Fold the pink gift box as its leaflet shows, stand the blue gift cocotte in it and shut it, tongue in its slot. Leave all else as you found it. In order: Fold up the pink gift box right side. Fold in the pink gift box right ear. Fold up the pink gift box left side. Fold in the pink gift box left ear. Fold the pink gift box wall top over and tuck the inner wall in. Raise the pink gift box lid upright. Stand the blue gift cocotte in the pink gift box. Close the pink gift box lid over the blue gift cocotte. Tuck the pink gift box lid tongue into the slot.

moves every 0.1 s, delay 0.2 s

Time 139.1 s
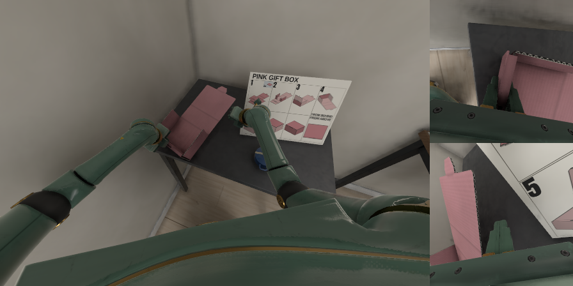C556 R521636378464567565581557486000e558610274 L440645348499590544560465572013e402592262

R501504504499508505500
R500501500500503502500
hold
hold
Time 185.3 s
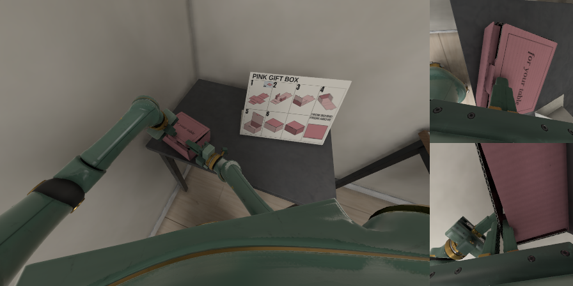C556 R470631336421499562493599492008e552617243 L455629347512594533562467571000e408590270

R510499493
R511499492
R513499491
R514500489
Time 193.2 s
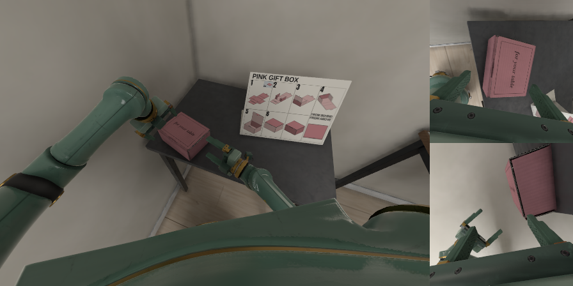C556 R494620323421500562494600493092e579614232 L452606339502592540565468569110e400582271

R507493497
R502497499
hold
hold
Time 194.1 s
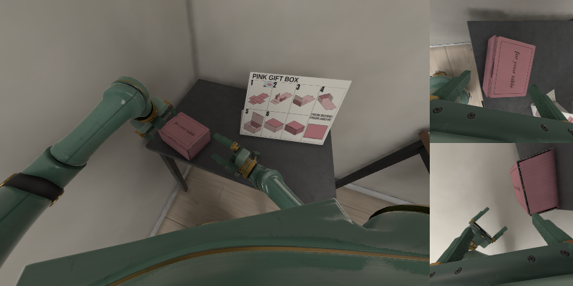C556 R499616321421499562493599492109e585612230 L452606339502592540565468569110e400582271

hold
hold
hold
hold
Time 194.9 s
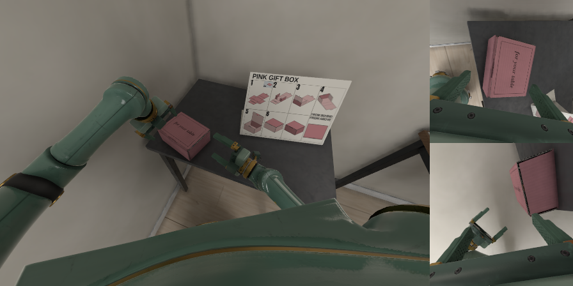C556 R499616322421499562493599492109e585612231 L452606339502592540565468569110e400582271

hold
hold
hold
hold
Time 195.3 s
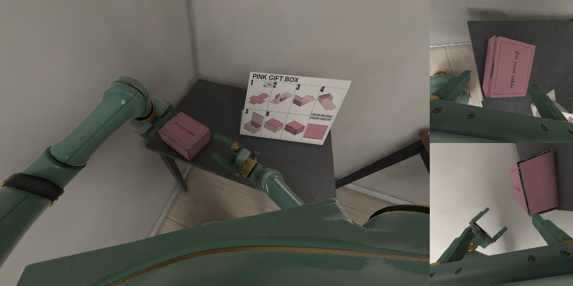C556 R499616322421499562493599492109e585612231 L452606339502592540565468569110e400582271

done
